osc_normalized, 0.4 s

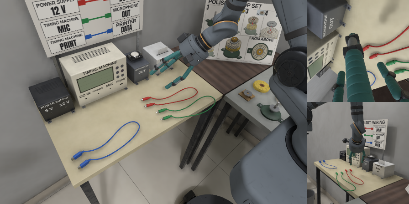R 584 10 109, 37 51 -78, -20 -77 -60, 86. Camera 138 429 633, 50 -44 -75, -59 -80 7

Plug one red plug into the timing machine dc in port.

[-0.003, 0.074, -0.123, 0.162, 0.042, 0.115, 0.56]
